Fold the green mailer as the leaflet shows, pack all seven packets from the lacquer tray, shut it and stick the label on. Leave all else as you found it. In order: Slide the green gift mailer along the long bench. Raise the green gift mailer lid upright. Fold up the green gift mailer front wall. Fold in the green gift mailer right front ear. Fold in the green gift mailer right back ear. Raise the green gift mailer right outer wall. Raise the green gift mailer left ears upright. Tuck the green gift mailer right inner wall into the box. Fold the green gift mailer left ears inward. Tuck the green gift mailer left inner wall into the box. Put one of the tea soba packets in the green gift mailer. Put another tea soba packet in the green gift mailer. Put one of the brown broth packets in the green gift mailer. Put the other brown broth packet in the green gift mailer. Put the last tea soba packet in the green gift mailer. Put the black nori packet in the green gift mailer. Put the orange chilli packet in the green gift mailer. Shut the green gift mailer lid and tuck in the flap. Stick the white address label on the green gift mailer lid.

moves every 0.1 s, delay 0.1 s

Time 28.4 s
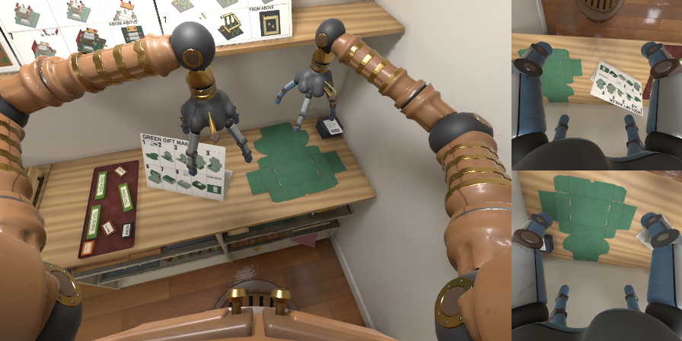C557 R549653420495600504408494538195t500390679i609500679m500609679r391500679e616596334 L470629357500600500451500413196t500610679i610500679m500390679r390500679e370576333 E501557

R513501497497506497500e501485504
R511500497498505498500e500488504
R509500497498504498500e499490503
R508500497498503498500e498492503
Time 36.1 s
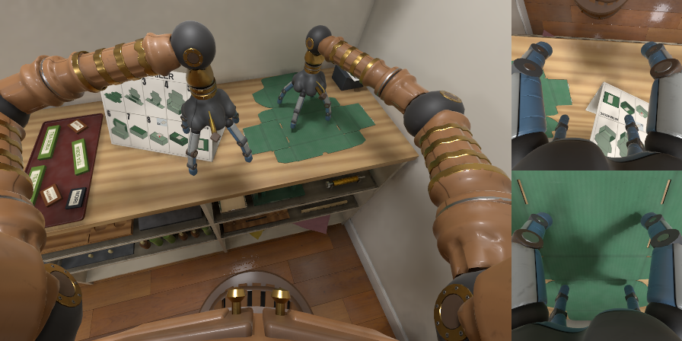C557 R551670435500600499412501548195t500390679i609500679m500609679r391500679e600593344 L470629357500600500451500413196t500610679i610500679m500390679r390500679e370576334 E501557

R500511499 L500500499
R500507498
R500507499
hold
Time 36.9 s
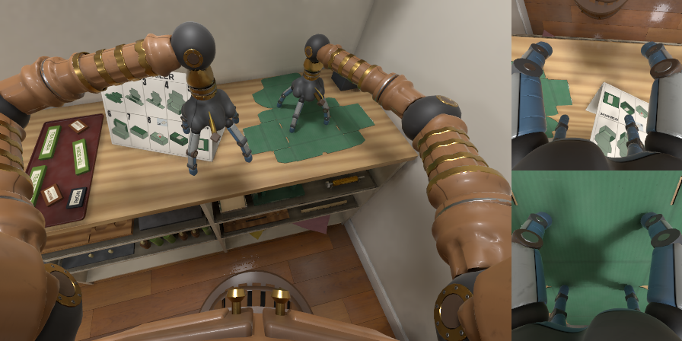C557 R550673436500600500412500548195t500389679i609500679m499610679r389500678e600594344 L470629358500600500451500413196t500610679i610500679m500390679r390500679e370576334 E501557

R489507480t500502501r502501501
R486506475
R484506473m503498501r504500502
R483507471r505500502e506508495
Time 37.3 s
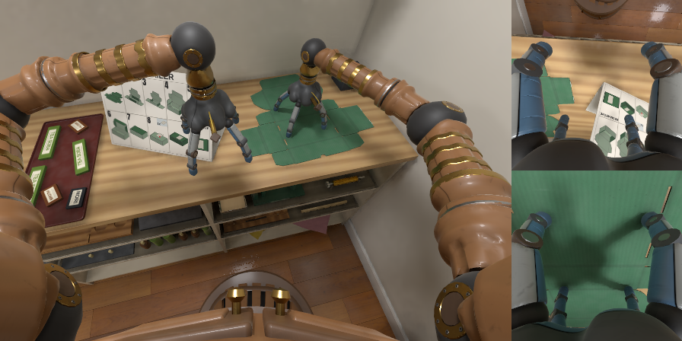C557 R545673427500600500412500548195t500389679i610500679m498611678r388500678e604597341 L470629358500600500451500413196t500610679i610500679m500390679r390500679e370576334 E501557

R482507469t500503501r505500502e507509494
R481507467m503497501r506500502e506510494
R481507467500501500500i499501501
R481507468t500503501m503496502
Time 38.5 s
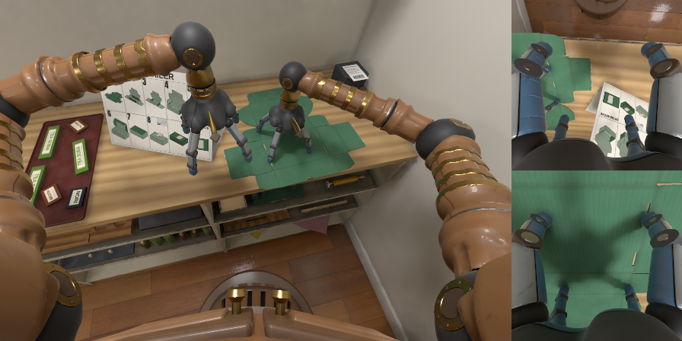C557 R527673397500600500413500549195t500390679i610500679m500610679r390500679e611603335 L470629358500600500451500413196t500610679i610500679m500390679r390500679e370576334 E501557

Ri497500501m502496502
hold
hold
R498506495r506500502
R496506493
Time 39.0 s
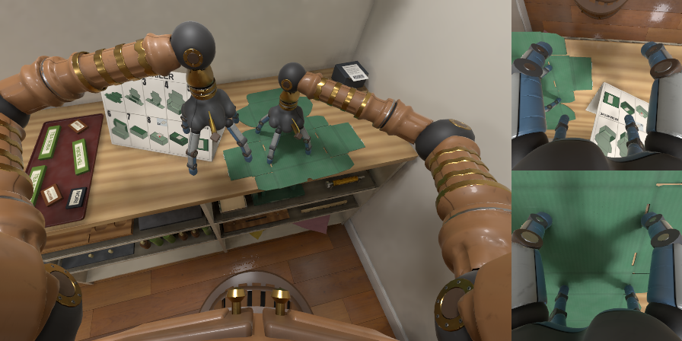C557 R526673396500600500413500549195t500390679i609500679m500610679r390500679e611604335 L470629358500600500451500413196t500610679i610500679m500390679r390500679e370576334 E501557

R492507487t500504501
R486507480i499501500
R482508473
R479509469m503497501e493508500
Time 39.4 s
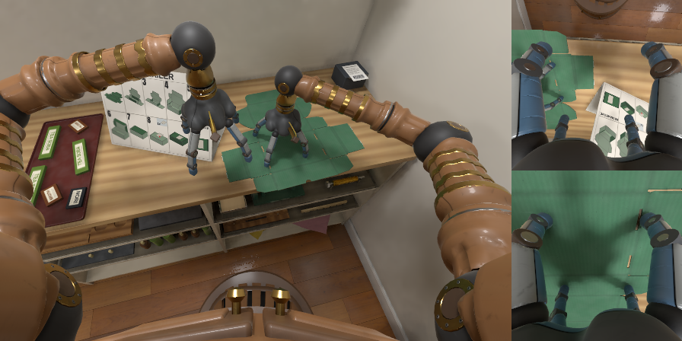C557 R522673391500600500413500549195t500391679i608500679m500609679r390500679e610605335 L470629358500600500451500413196t500610679i610500679m500390679r390500679e370576334 E501557

R480509471
R483509476t500502502
R489509483i500501501r505501502
R493509489m503497500
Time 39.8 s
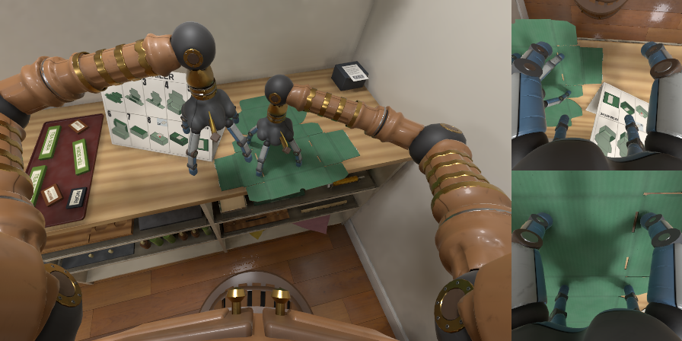C557 R515673381500600500413500549195t500391679i609500679m499609679r391499679e608607335 L470629358500600500451500413196t500610679i610500679m500390679r390500679e370576334 E501557

Rt500502501i501501500m504498500r505501501
hold
hold
R500502497t500502500r505501502
R501494499m504498501
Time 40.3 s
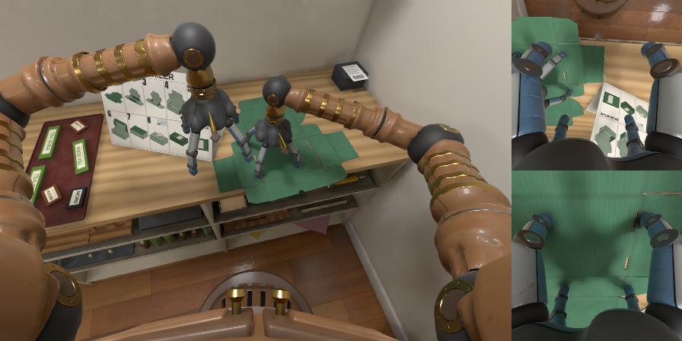C557 R514673381500600500413500549195t500391680i609500679m500609678r391500679e608607335 L470629358500600500451500413196t500610679i610500679m500390679r390500679e370576334 E501557

R505482503i501501500r503501502
R510471508t500499499m499500500r499500500
R521470517499499503500t500498499i500499500m497502500r496500499e513483500
R533474526498498506500e521486494
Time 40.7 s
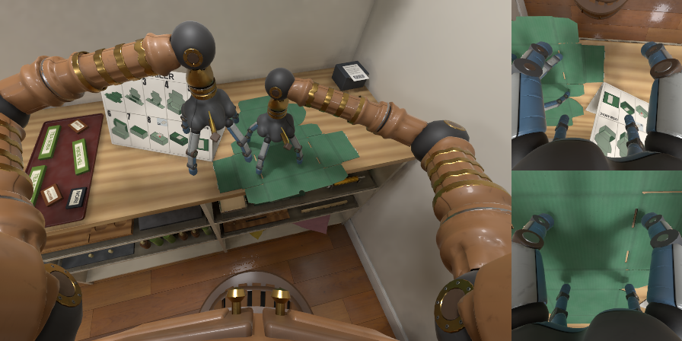C557 R518664383500600500412500548195t500392679i610501679m502608679r394501680e611602335 L470629358500600500451500413196t500610679i610500679m500390679r390500679e370576334 E501557

R545477536497496511500e527492487
R551480541497495514500e527496484
R548483539497496514500
R539487531498497511500
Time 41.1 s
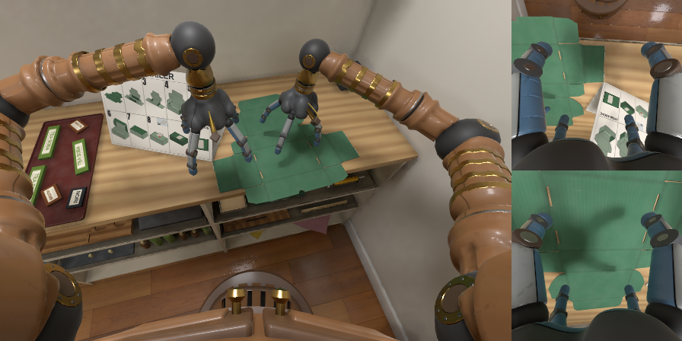C557 R536655399483598495411487543195t500391679i610500679m500610679r391501679e622599329 L470629358500600500451500413196t500610679i610500679m500390679r390500679e370576334 E501557

R521493517499498506500
R506497505
R499499499
hold
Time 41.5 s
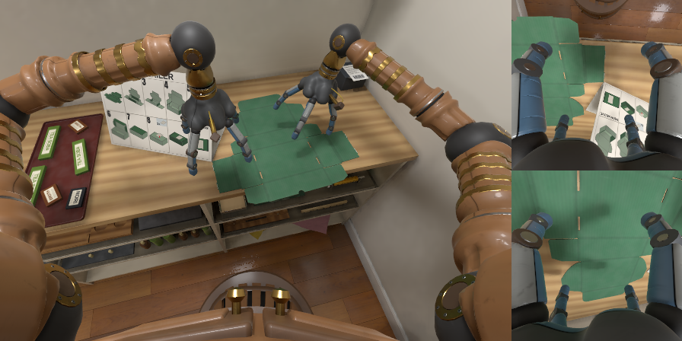C557 R544652406475596492411480541195t500391679i610500679m500610679r391501679e623599328 L470629357500600500451500413196t500610679i610500679m500390679r390500679e370576334 E501557

Rt500501501
Rt500520508i489501504m500489505r510500504
Rt500560512i468503510m499468510r533501510
Rt500593502i443504512m499443511r558502511
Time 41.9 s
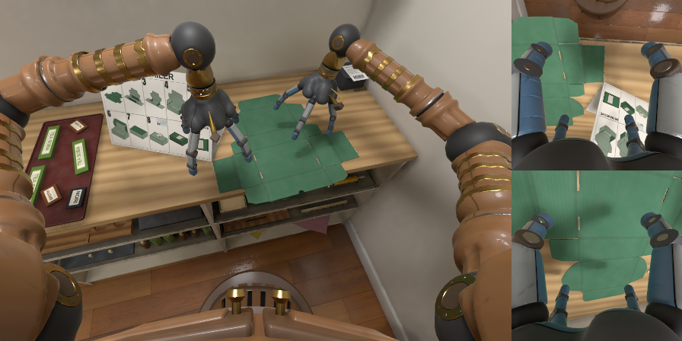C557 R544652405475597492411481541182t500403684i604500681m500604682r396501682e623599328 L470629358500600500451500413196t500610679i610500679m500390679r390500679e370576334 E501557

Rt500610475i432504505m499436506r560503506
Rt500580467i453503501m499452501r550502500
Rt500542476i477502499m500476499r527501498
Rt500508494i498501500m500497500r507500500
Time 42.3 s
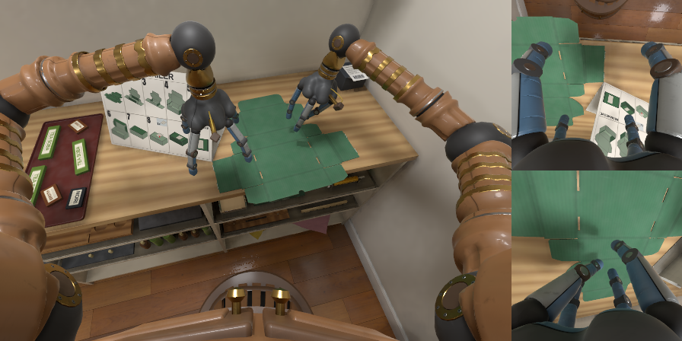C557 R544652405475597492411481541000t500523664i538505690m499539691r461503690e623599328 L470629358500600500451500413196t500610679i610500679m500390679r390500679e370576334 E501557

Rt500496503i497499497m500497497r502500497
Rt500491507i493497482m500492483r506498484
Rt500481513i494495459m501489459r509497459
Rt500485509i500496449m501501449r497497449
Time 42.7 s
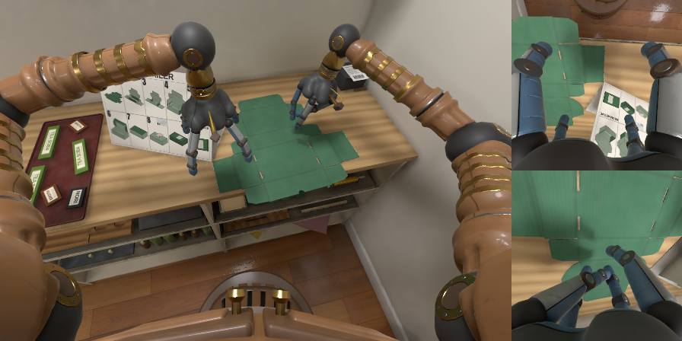C557 R544652405475597492411481541000t500520667i527503679m499529681r474502680e623599328 L470629358500600500451500413196t500610679i610500679m500390679r390500679e370576334 E501557

Rt500478513i508498462r489498462
Rt500486508i507499485m500502478
Rt500493504i506500497m500506497r494500494
Ri503500498m500503496
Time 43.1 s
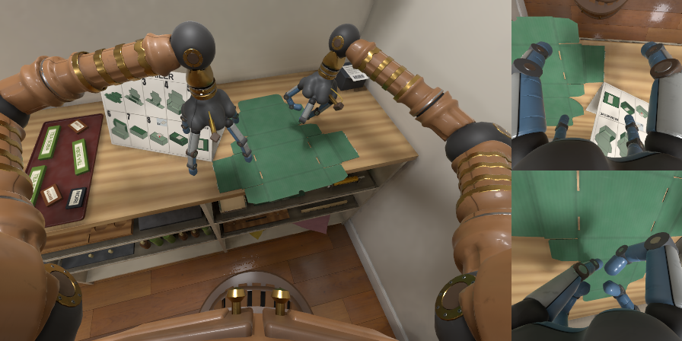C557 R544652405475597492411481541010t500502678i531500634m500531636r468500634e623599328 L470629357500600500451500413196t500610679i610500679m500390679r390500679e370576334 E501557

R503499502501500502500i502500497m500502496 L502500501t500497500i497500500m500503500r503500500e502497502
R521500516507498509500 L513504513503500501500t500492500i491500500m500509500r509500500e512480511
R541501532514495518500 L527509527507500502500t500488500i488500500m500512500r512500500e526475521
R554502544519494524500 L540512539510500503500t500490500i489500500m500511500r511500500
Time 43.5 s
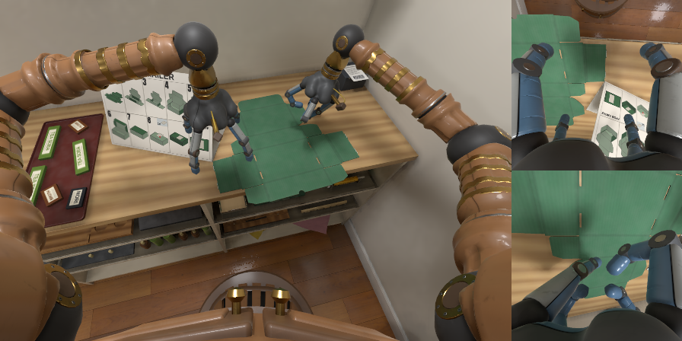C557 R548652409470595496412474539015t500500679i534500632m500534632r466500632e627601326 L472630360500600502451501413192t500606679i606500679m500395679r394500679e373572336 E501557

R552505549520495524500e507526480 L546514546512500503500t500492500i489500500m500511500r511500500
R527518545514497517500 L544517549512500503500t500495500i489500500m500511500r511500500
R499530535507499508500 L538520550511500502500t500495500i489500500m500511500r511500500
R488523519 L533522553511500501500t500494500i489500500m500511500r511500500e545505518
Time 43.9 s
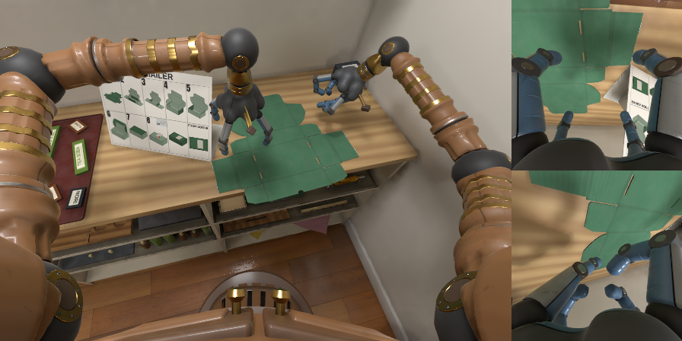C557 R563657431440579514424439521015t500500679i534500632m500534632r466500632e624612320 L491638383493598518451513414162t500593679i589500679m500411679r411500679e395570350 E501557

R493507506 L530523557511500501500t500492500i489500500m500511500r511500500e545512515
R499498499502501499500 L532522557511500502500t500492500i489500500m500511500r511500500e545519512
L532523556511500502500t500491500i488500500m500512500r512500500e546517510
R500500498 L529524554511501502500t500491500i488500500m500512500r512500500e545513508
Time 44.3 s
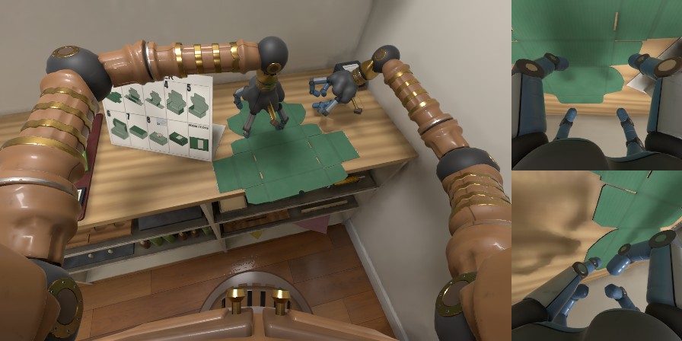C557 R562661434440579515424438520015t500500679i534500632m500534632r466500632e624613320 L504647405490595529451521415143t500585679i577500679m500423679r423500679e411573354 E501557

L524523550510501501500t500491500i488500500m500512500r512500500e542511506
L519518543508500501500t500491500i488500500m500512500r512500500
R498498499 L514512534507500500500t500491500i488500500m500512500r512500500
L508505518505501500500t500489500i488500500m500512500r512500500
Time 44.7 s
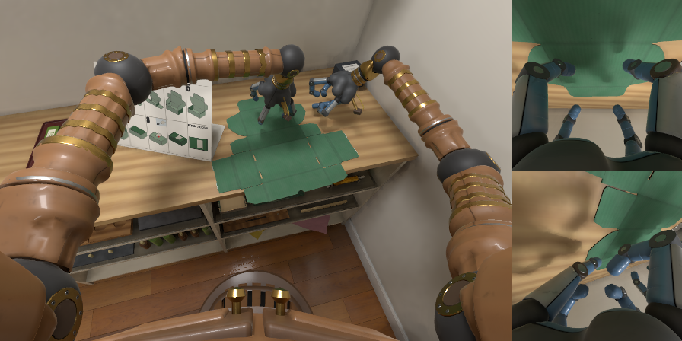C557 R562661434441579516424438520015t500500679i534500632m500534632r466500632e624613320 L515657429487590541450529419113t500572679i561500679m500439679r439500679e432578357 E501557

L502501505t500488500i487500500m500513500r513500500
Lt500488500i488500500m500512500r512500500
Lt500487500i494500500m500506500r506500500
Lt500487500i496500500m500504500r504500500
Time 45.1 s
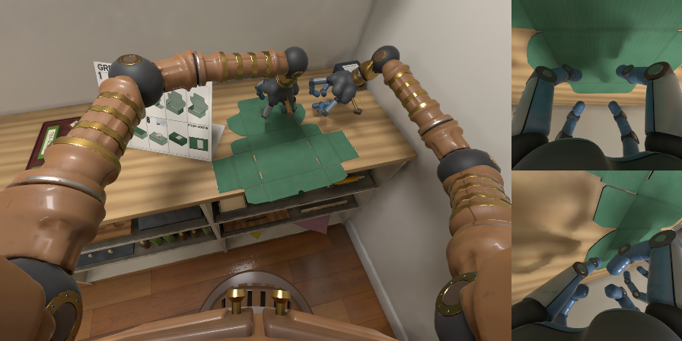C557 R562661434441579516424438520015t500500679i534500632m500534632r466500632e624613320 L517658433487589543449532420084t500557679i546500679m500454679r454500679e433578357 E501557

Lt500499499i497500499m500503499r503500499
Lt500494497i487500496m500513496r512500496
R498498500 Lt500497500i499500500m500501500r501500500
Lt500497501i503500501m500497501
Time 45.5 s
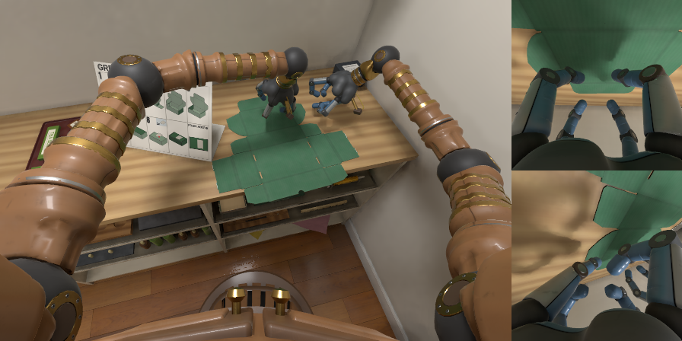C557 R562661434441579516424438520015t500500679i534500632m500534632r466500632e624613320 L517658433487589544449532420072t500550678i541500678m500459678r459500678e433578357 E501557

R499499499 Lt500498502
hold
Lt500498500i501500500m500499500
R497503499 L499504501r499500500
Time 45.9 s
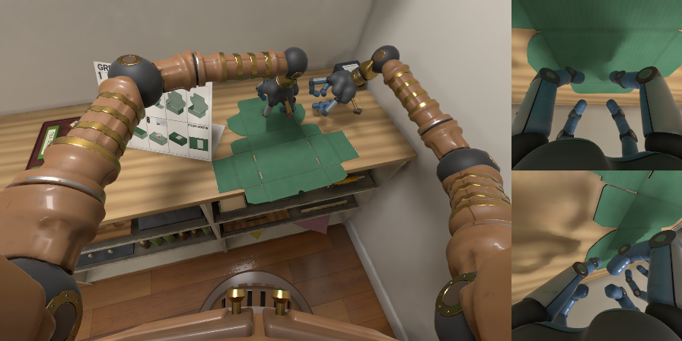C557 R562661434441579516424438520015t500500679i534500632m500534632r466500632e624613320 L517658433487589544449532420069t500545679i544500679m500456679r457500679e433578357 E501557

R495511499 L499512505
R493518500 L499520508
R493521500 L499524508e512514498
R494518499 L499522506e510511498
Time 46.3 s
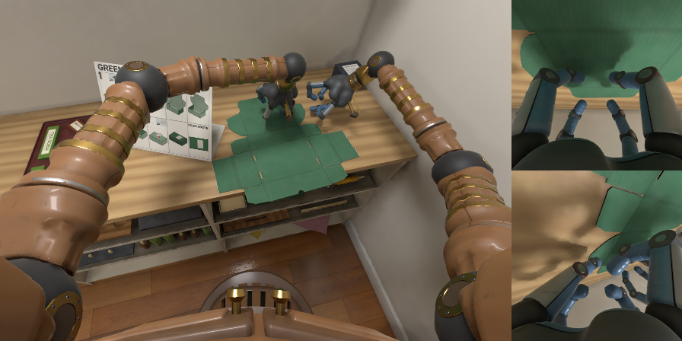C557 R559668435440579516424438520015t500500679i534500632m500534632r466500632e621616320 L517666436487589543449532420069t500544679i544500679m500456679r456500679e436583356 E501557

R496513498 L500517501
R497508499 L500510498
R496507501
R494506502 Lt500505502
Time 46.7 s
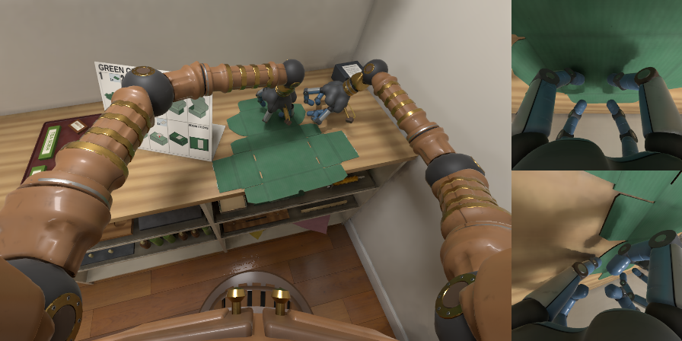C557 R558673436440579516424438520015t500500679i534500632m500534632r466500632e619618322 L517669437487589543449531420064t500539677i542497678m500456679r456500679e437585357 E501557

R492503502e495497506 L500508500t500507503i503504502
R492501501
R493500501 Lt500508503
R492500501t500498501 Lt500509503i504505502
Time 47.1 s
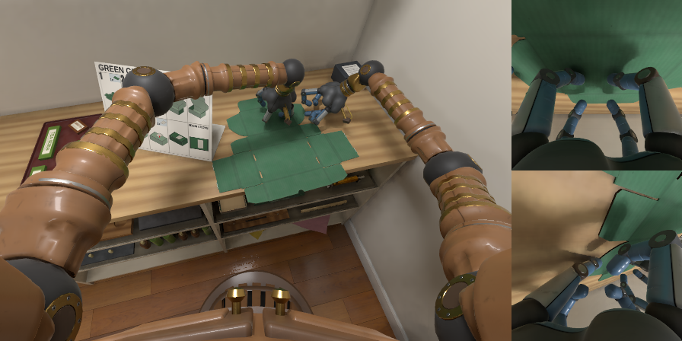C557 R556674436441579516424439520014t500501678i534500632m500534632r466500632e618617323 L517669438487589543449531420065t500540677i542498678m500456679r456500679e438585357 E501557

Rt500498501
Rt500498501 Lt500509504i505505503
Lt500510504i506505503
hold
Lt500511504i507505502
hold
R494500500 Lt500511504i508505502
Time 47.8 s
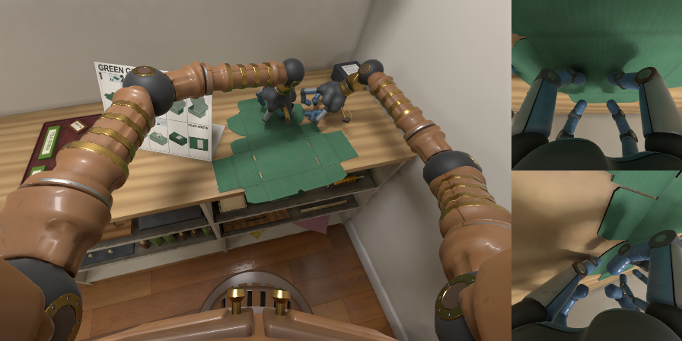C557 R556673437441579516424439521015t500500679i534500632m500534632r466500632e618617323 L517669438487589543449531420066t500542678i542499678m500456679r456500679e438584357 E501557

R494497500 Lt500512504
R494494500 Li509505503
R494492499t500502499 Lt500513504
R495492499t500504498
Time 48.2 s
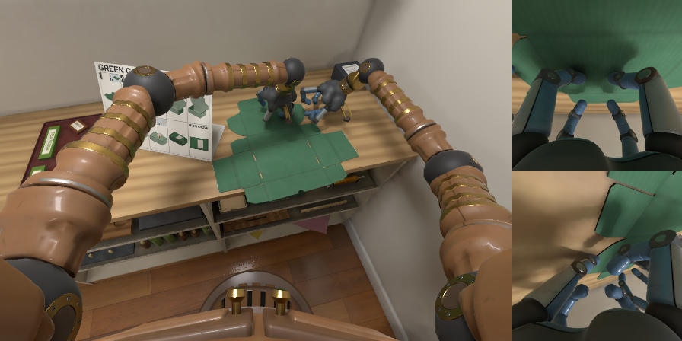C557 R556671436441579516424439521020t500494681i534500632m500534632r466500632e619617323 L517669438487589543449531420066t500542678i542500678m500456679r456500679e438584357 E501557

Rt500506497 Lt500514504i510505503
Rt500507497
Rt500508496 Lt500514504
Rt500509495 Lt500514504i511504503
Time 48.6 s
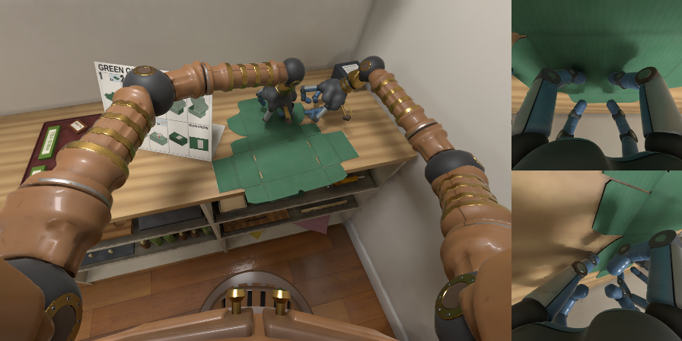C557 R555670436441579516424439521020t500495681i534500632m500534632r466500632e619616323 L517668438487589543449531420067t500542678i542500679m500456679r456500679e438584357 E501557

R495497499t500508496 Lt500515504
R493494500t500509495 Li512504503
R492492500t500509495
R492491499t500509495 Li513504503
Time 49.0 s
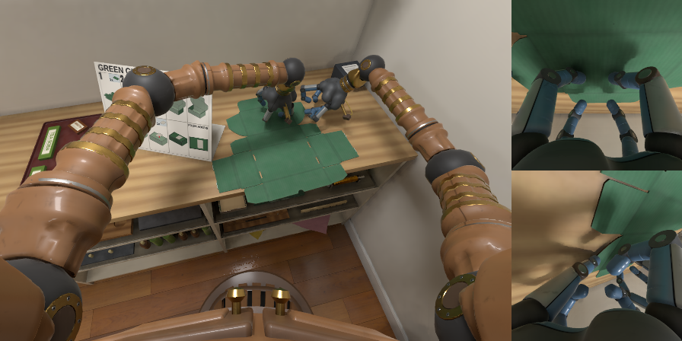C557 R555669436441579516423439521018t500497681i534500632m500534632r466500632e619616323 L517668438487589543449531420067t500543678i542501679m500456679r456500679e438584357 E501557

R493493499t500510495
R493496500t500510495 Li513503503
R494498500t500508495 Li514503503
Rt500511493
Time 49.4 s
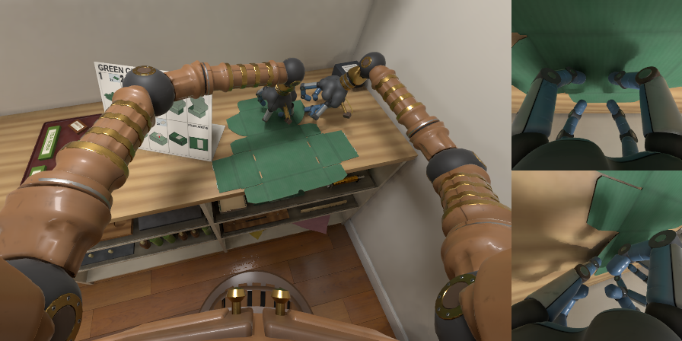C557 R555667436441579516423439521014t500500679i534500632m500534632r466500632e619615323 L517668438487589543449531420067t500543678i542501679m500456679r456500679e438584357 E501557

hold
Rt500506496
Rt500503497 Li514502503
Rt500502498
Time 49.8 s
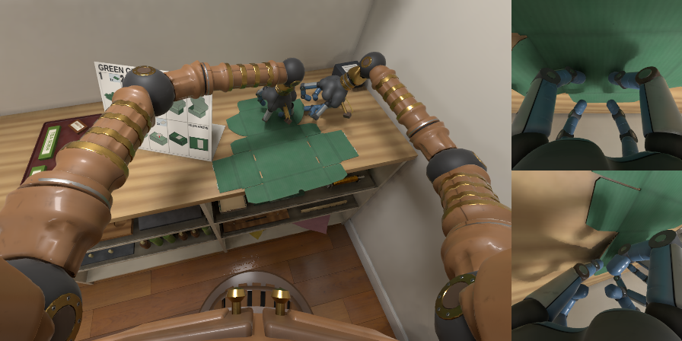C557 R555667436441579516424439521011t500504676i534500632m500534632r466500632e619615323 L517668438487589543449531420067t500543678i543501678m500456679r456500679e437584357 E501557

R494498500t500501499 Li515502503
R492495500t500503498
R491494500t500503498
R491494499t500503498
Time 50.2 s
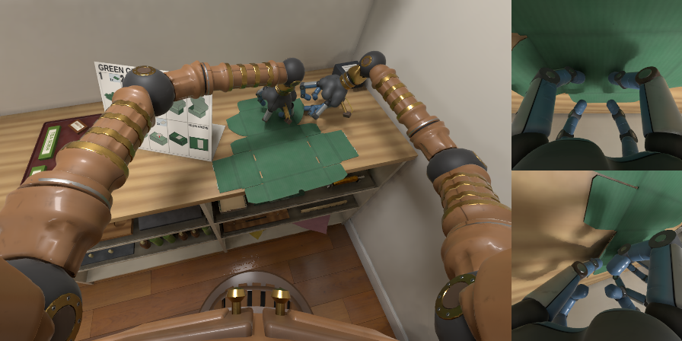C557 R554665436441579516424439521012t500503677i534500632m500534632r466500632e619615323 L517668438487589543449531420067t500543678i543501678m500456679r456500679e437584357 E501557

R492496499t500501500 Li515502504
hold
Rt500502499
Rt500501500 Lt500514504i515501504
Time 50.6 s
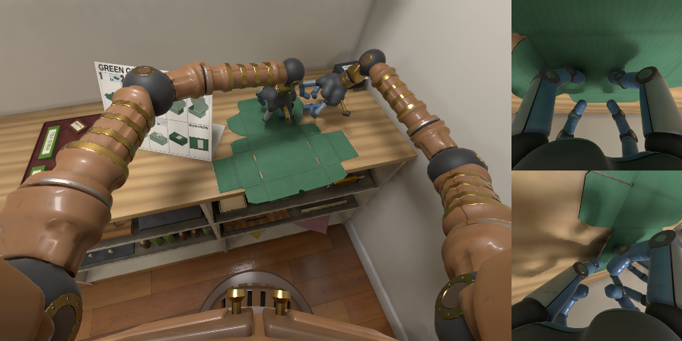C557 R553664436441579516424439521012t500502677i534500632m500534632r466500632e620615323 L517668438487589543449531420067t500543678i543501678m500456679r456500679e438584357 E501557

Rt500500501
R499499501t500499501
R506496501
R516499498t500499500e505496499
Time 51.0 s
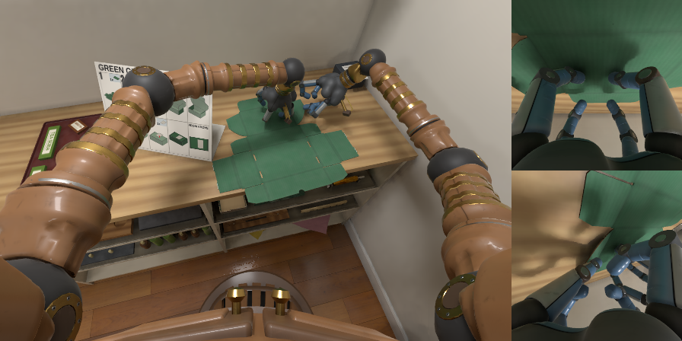C557 R554663436441579516424439520013t500502678i534500632m500534632r466500632e620615323 L518668438487589543449531420067t500543678i544500678m500456679r456500679e438584357 E501557

R524508495e507500494
R521512494e504504494
Rt500499500 Li516501505
R500501499
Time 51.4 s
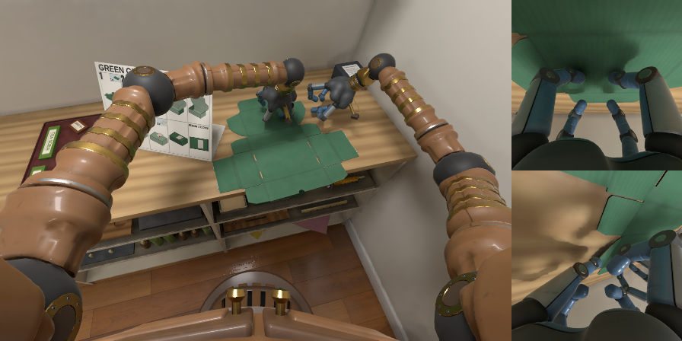C557 R562667434440579516424438520014t500500678i534500632m500534632r466500632e623616320 L517669438487589543449531420067t500543678i543500678m500456679r456500679e437584357 E501557

hold
Lt500513504
R500500500500499500500 L500505495
R500501502500498501500 L501495492
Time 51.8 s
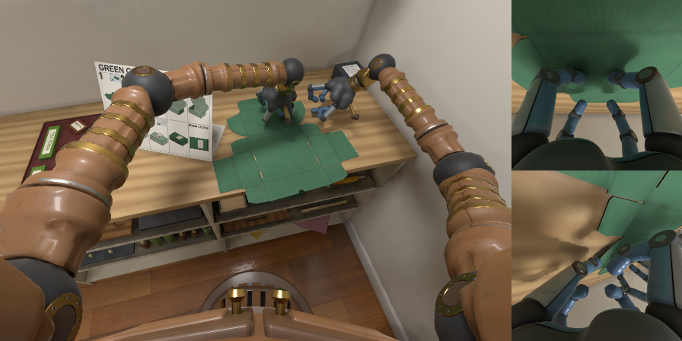C557 R562667434440579516424438520015t500500678i534500632m500534632r466500632e623615320 L517668437487589543449531420068t500544679i544500679m500456679r456500679e437584357 E501557

R499501504500498501500 L505491481501504504500
R499501505500497501500 L508492465502513512500t500506502e506489502
R499501506501496501500 L512495448502522521500t500493498i504502500e513483502
R499501507501496501500 L515496437502530529500t500490497i501502499e524479502
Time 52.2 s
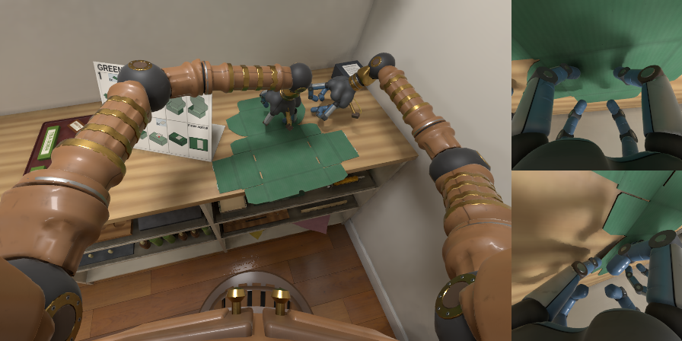C557 R562668436438578513424437517015t500500678i534500632m500534632r466500632e621614322 L520665427483587547436526428079t500555682i555499682m500456679r456500679e436581356 E501557

R499502507500496501500 L518497429502536534500t500491497i499502499e535478501
R499503508500496501500 L518497426502540538500i498502499e545476499
R499504508501495501500 L517497425502540539500i497501499e552477496
R498503507501495501500 L516497427502538538500t500499500i496500499
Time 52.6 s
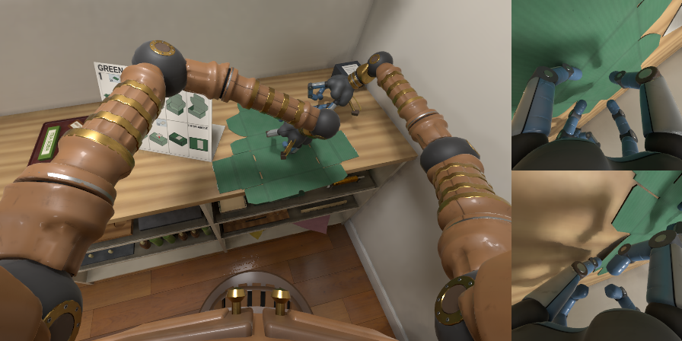C557 R562670440435576508425435510015t500500678i534500632m500534632r466500632e613610329 L528663393473570566404479483069t500545679i551501681m500456679r456500679e454568357 E501557

R499502507501496501500 L513497435502533533500i494499499e552484490
R498501507501497501500 L510496445502526526500e545486489
R497503506500497501500 L507503460501516517500i496499499e533498491
R498503504500498500500 L503514476500506508500e520512493
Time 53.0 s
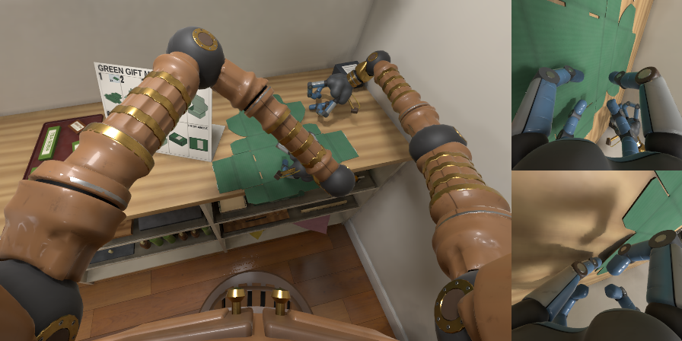C557 R561672444433574505426433506015t500500678i534500632m500534632r466500632e605606336 L533663371477558578419444518069t500544679i545500680m500456679r456500679e472563353 E501557

R498501502500499500500 L501519489e511516496
R499499500 L501515496e505513498
R495500498 L500511498500500500500e502510499
R487505497 Li503495501m504494502e502508499
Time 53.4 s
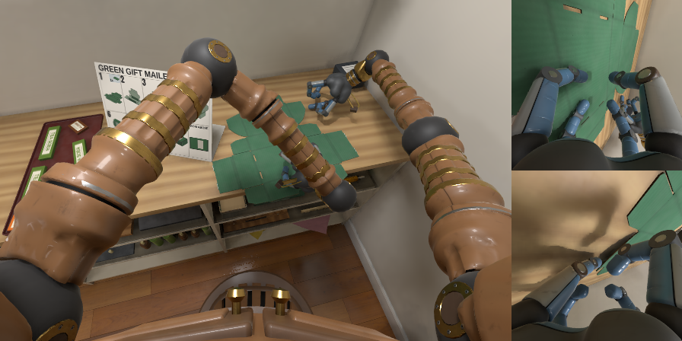C557 R561672445433574504426433505015t500500678i534500632m500534632r466500632e603605338 L534668368477558578421442519062t500544679i540506678m496462677r456500679e476567352 E501557

R480505498 Li506494502m505491503
R475501498 L498507501i508493502m506489503
R472499497 Li509492503m507487504
R472499497 Li510490503m508485504
